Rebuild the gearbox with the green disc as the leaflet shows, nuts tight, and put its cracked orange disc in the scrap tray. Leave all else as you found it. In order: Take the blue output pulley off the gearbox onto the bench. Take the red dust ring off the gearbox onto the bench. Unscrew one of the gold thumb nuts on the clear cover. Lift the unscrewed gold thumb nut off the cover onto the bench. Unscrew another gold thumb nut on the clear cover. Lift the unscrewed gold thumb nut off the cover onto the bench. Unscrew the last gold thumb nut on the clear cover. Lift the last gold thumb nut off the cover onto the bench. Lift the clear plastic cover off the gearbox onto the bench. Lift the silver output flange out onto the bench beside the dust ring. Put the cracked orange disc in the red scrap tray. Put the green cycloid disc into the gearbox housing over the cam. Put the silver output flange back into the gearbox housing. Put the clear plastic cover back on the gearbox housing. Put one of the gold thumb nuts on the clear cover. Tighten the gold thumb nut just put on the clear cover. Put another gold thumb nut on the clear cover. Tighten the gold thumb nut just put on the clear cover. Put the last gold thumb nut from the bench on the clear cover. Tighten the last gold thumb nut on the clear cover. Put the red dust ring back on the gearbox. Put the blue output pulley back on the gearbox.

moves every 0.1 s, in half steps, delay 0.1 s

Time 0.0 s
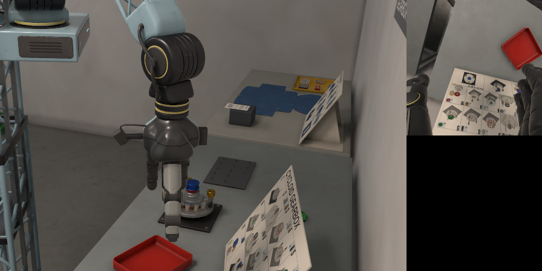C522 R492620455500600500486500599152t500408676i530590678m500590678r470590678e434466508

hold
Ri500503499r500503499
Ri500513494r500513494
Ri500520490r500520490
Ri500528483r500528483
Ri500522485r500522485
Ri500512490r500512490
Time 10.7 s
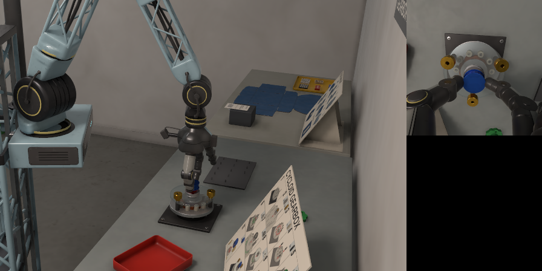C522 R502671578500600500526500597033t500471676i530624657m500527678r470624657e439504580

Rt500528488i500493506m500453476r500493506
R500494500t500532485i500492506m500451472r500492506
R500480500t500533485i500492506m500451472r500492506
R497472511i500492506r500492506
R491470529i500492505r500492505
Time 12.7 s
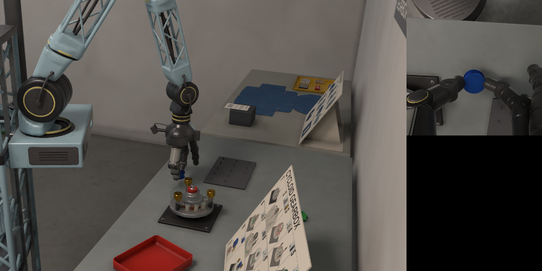C522 R489686623500600500526500597029t500473675i530598675m500524677r470598675e451509604

R500512500
R498526501
R500536500
R500534500
R500528500
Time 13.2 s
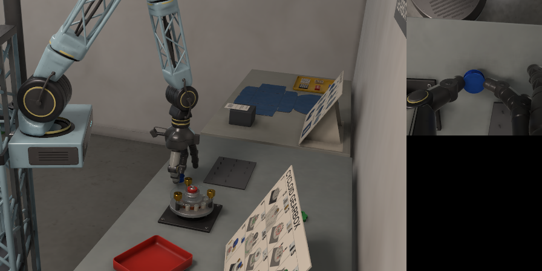C522 R489691623500600500526500597029t500473675i530598675m500524677r470598675e457513607

R498522501
R500512500
hold
hold
hold
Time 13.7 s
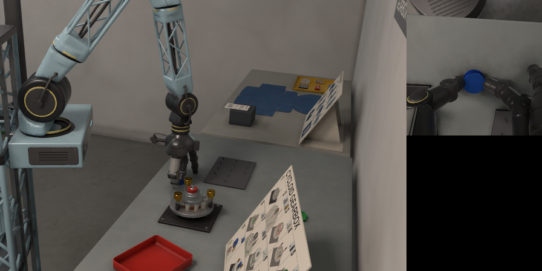C522 R489695623500600500526500597029t500473675i530598675m500524677r470598675e459515608

hold
R500500500t500517494m500473489
Rt500499500m500499500
Rm500500501
Rm500501500
Rt500500499
R500502500m500500499
Rt500496500i500502499m500504500r500502499
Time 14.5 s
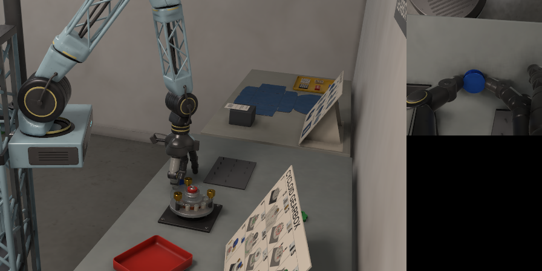C522 R489695623500600500526500597034t500470675i530598675m500527678r470598675e460515608

Rt500491501i500514492m500509500r500514492
Rt500489501i500520487m500510500r500520487
Rt500494501i500518488m500506500r500518488
Rt500499500i500513489m500502500r500513489
Rt500501500i500508493r500508493
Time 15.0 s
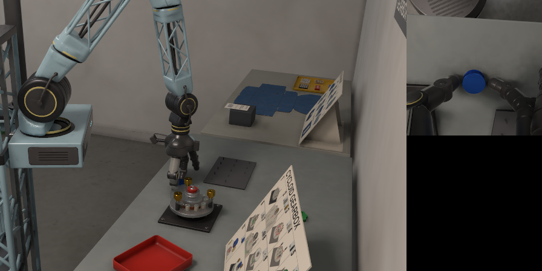C522 R489695623500600500526500597052t500461676i530617663m500536678r470617663e460515609

Ri500506495m500499500r500506495
hold
R500490500
R500472500
R501454496500506500500
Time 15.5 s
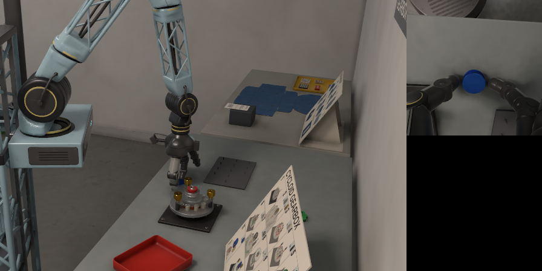C522 R489694624500600500526500597050t500462676i530625657m500536678r470625657e457513608

R503440487500516500500
R509438471500538500500
R513442451500566500500
R517452435500586500500
R519458426500594500500
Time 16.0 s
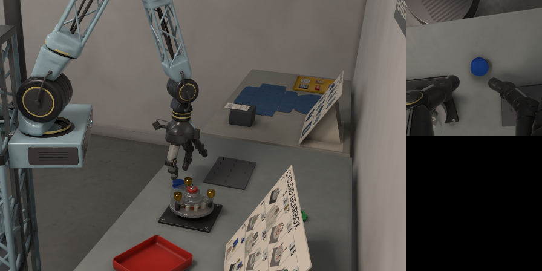C522 R492678614501600500563499578050t500462676i530625657m500535678r470625657e443505601

R520462424501598502500
R521464424501598502500
R521466424498598501500
R521466426498598501500
R521466426498598501500
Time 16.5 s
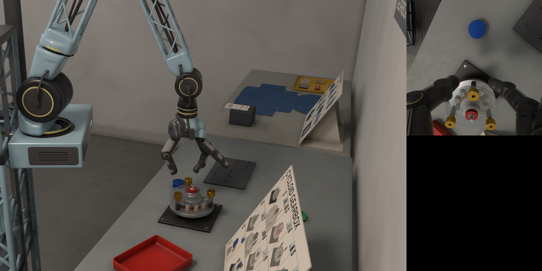C522 R496670597500600500599500511050t500462676i530625657m500535678r470625657e436501599

R520466424500598500500
R520478428500592500500
R517496435498584501500
R515522450498562501500
R507542473498534501500
